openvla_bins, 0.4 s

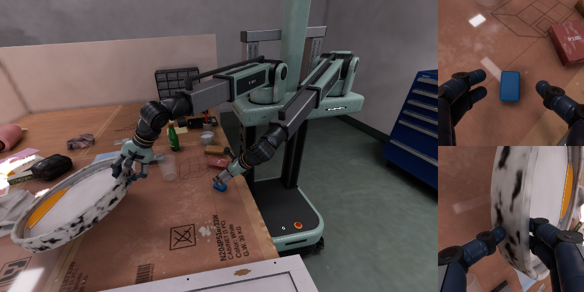R -300 100 634, -52 75 41, -85 -44 -28, 12, tips 0 -14 143, 12 15 147, -12 15 148. L 17 123 815, -51 44 74, 60 -43 67, 60, tips 0 39 146, 12 -38 147, -12 -37 147. Camera 601, -5 -86 -51

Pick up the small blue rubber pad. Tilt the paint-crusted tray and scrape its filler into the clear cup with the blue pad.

128 128 128 128 128 128 0 128 127 129 128 128 128 128 127 127 125 145 142 128 128 128 121 128 128 128 128 128 128 128 128 128
